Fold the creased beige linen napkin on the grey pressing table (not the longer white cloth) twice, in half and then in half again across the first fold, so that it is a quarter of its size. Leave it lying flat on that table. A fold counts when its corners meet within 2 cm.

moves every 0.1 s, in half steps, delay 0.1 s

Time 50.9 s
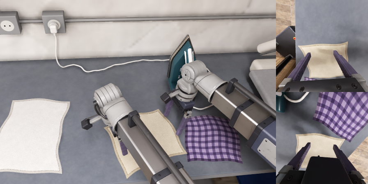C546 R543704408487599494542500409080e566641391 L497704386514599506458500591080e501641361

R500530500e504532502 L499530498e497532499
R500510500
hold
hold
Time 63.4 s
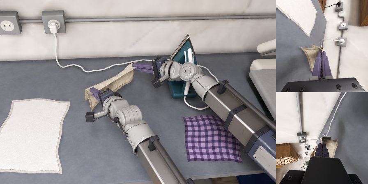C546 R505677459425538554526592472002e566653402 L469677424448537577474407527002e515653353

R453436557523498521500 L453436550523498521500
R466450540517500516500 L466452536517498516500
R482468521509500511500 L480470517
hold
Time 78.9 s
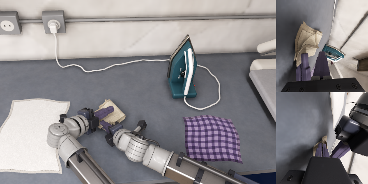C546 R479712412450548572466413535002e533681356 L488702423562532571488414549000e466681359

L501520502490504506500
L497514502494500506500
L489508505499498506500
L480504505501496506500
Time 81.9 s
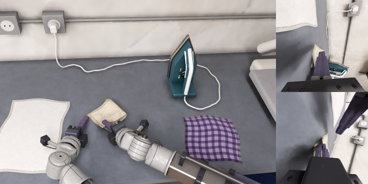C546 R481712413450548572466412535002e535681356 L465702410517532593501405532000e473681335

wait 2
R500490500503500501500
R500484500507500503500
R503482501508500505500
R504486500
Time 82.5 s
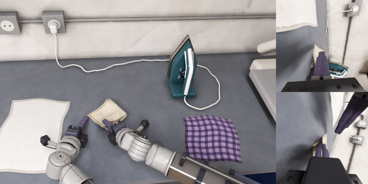C546 R481710413450546573467412533002e535681356 L465702410517532593501405532000e473681335

R508492502
R509496504
R509502504499500498500
R508506502496500498500
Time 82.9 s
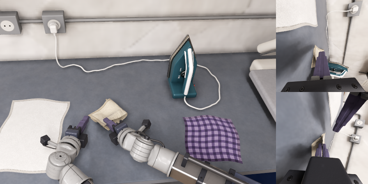C546 R482709414449544574468410531002e537681356 L465702410517532593501405532000e473681335

R506508501495500496500
R503510501495500496500
hold
hold
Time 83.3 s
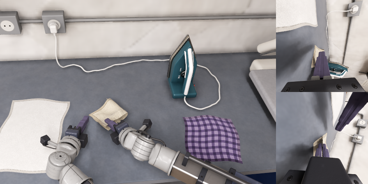C546 R483711414450547573466412533002e537681357 L465702410517532593501405532000e473681335

hold
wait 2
L524502504498500501500
L548506513496500500500
L560512536492500503500
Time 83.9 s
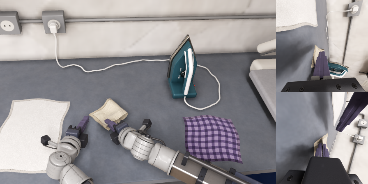C546 R483711414450547573466412534002e537681357 L467702410517532593501405533000e474681335

R502498499500500500510 L554520553489500502500
R500494500501500502500 L541532550483500503500
R500490500502500503500 L526542531479500504500
L512540511479500504500
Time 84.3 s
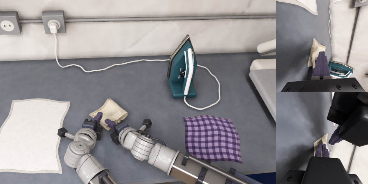C546 R483711414450547573467412534002e537681357 L478706419517539590502408540000e484681344

L504534502480500503500
R502496496
R506494494503500501500 L499506498
R514488489506500501497
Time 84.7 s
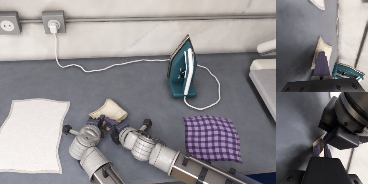C546 R483710414449546573468411533013e537681356 L479712421516550585503413550000e485681348

R524480482508500505500 L502500499
R536474478510500508500 L501484497509500499500
R539468483512500509500 L504464495518500498500
R535464511514500510503 L519456481521500496500
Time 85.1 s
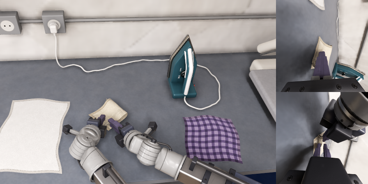C546 R488707411448541575470409529009e543681352 L479712421516548586504413548000e485681348

R527464544512500509500 L534464472517500497500
R513474577509500506500 L539488471504500500500
R495486595 L535512476492500503500
R478498601500500500500 L520534487480500503500
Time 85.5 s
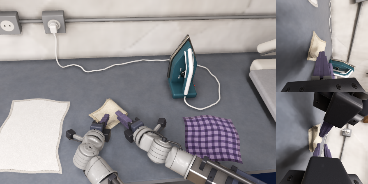C546 R494701418446531578476405521012e549682356 L484706416517539591502408539000e490682340

R471506593496500498500 L508542495476500503500
R473520566491500494500 L502530499482500502500
R481536533485502488500 L499512498
R490548511481502484500
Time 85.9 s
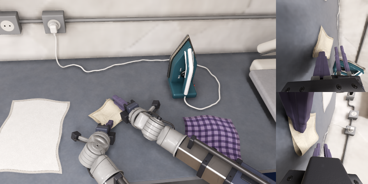C546 R489703436446534577474406523012e542681373 L487713415516550585503413550000e493681342

R497552502479500485500
R500534500485500491500
R499512498493500497500
R499484498508500505500
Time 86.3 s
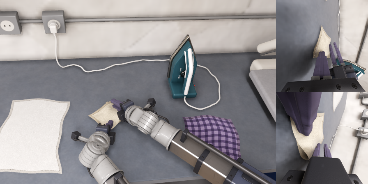C546 R488711438450547572466412534011e538681377 L487713414516550585504414550000e493681342

R504464495516500511500
R524456474517500513500
R544462454514500510500
R553486446505500504500
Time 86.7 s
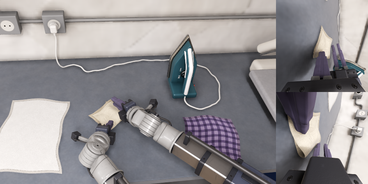C546 R489706436448539576471408527012e542681373 L487713414516550585504414550000e493681342

R549512453495500496500
R531536471485500488500
R511548488479500485500
R499536498484500489500
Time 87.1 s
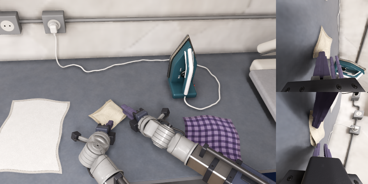C546 R499707426448541575470409529012e551681365 L487713414516550585504414550000e493681342

R498514501495500496500 L499500498500500500500
R502482499508500505500 L499482498509500499500
R503458498517500513513 L498462497520500497515
R519440481525500517500 L494442471527500495500
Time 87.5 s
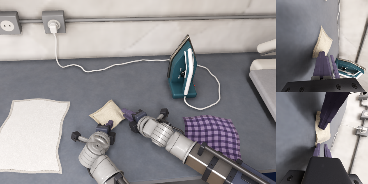C546 R499710426450546573467412533012e550681366 L487712414516548586503413549000e493681341

R533436466525500517518 L491438444530500495530
R537448461520500513500 L488444432526500496500
R529464468512500509500 L490458438520500497500
R517482482506500506500 L494476464
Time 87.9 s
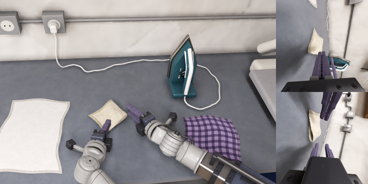C546 R504699421446529579477405519027e558681357 L485701405517531593501405532006e492681329

L499490487
hold
hold
hold
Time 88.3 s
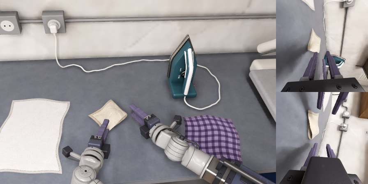C546 R506697419445525580479404516030e561681355 L484698401517527595500404527030e491681324

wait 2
R500494500 L499494498
R500482500e500484500 L499482498e497484499
R500466500e500468500 L500464500e498468501
R500450500e502456499 L502448499e500456500
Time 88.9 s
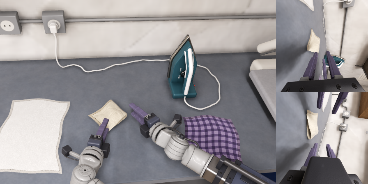C546 R506695419445525580479404516030e561680355 L484696401517527595500404527030e491680324

R502438499e502452499 L502438499e499452498
R502438499e503452498 L500438500500500500500e499452498
R500440500499500498500e502452499 L500440500e497452499
R500446500e500454500 L500446500e498454501
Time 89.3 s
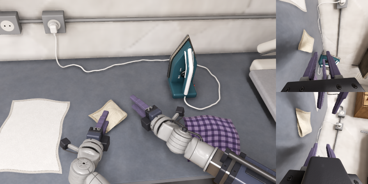C546 R506684419445524580480403515030e561671354 L484685401518525595500403526030e491671324

R500456500e498452501 L502456499e498452501
R502472499e498466501 L502472499e499466503
hold
hold
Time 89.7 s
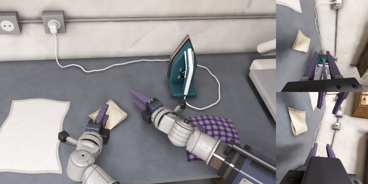C546 R506677419445525580479404516030e561661355 L484678401517527595500404527030e491661324

hold
hold
hold
hold
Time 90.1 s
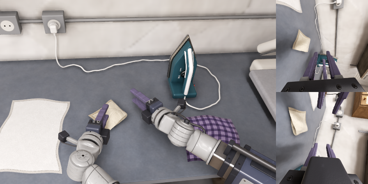C546 R506677419445525580479404516030e561661355 L484678401517527595500404527030e491661324

hold
hold
hold
hold
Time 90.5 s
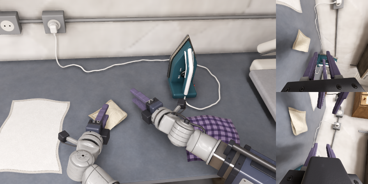C546 R506677419445525580479404516030e561661355 L484678401517527595500404527030e491661324

hold
hold
hold
hold
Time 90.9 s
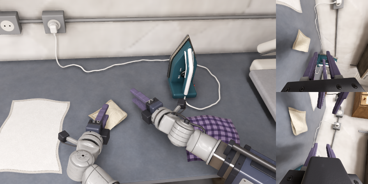C546 R506677419445525580479404516030e561661355 L484678401517527595500404527030e491661324

done
